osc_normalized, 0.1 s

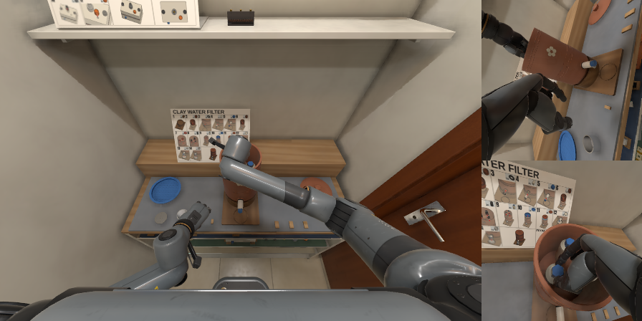R 567 36 331, 1 33 -94, 86 -49 -16, 10, tips 14 25 123, 25 60 126, 6 44 65, -13 41 58. L 365 165 253, 34 30 -89, -81 58 -11, 20, tips 17 -21 124, 26 -72 125, 6 -44 74, -13 -40 66. Base. Head 0 50. Camera 127 0 876, 64 0 -77, 0 -100 0

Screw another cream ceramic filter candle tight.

[-0.001, 0.004, 0.000, 0.000, 0.000, -0.024, 1.00, 0.000, 0.000, 0.000, 0.000, 0.000, 0.000, 0.000, 0.003, -0.006, -0.001, 0.006, -0.004, 0.000, 0.000, 0.000, 0.000, 0.000, 0.000, 0.58, 0.000, 0.000, 0.000, 0.000, 0.000, 0.000, 0.000, 0.000, 0.000, 0.000, 0.000, 0.000, 0.000, 0.000, 0.000, 0.000, 0.000]
